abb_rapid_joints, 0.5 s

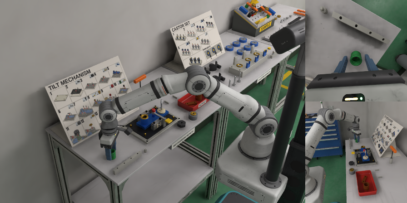R joints -47 47 67 0 66 22, 520 493 30, 0 0 -100, -43 90 0, 54. Torso joints 404. Camera -320 1263 1081, 51 -64 -57, -78 -62 0
MoveAbsJ [-47.0,47.1,66.7,0.0,65.9,21.6], vmax, fine, tool0;
g_MoveTo 53.6;
Set_torso [403.8];

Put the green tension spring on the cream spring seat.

MoveAbsJ [-47.0,47.2,66.6,0.0,65.8,21.6], vmax, fine, tool0;
g_MoveTo 24.7;
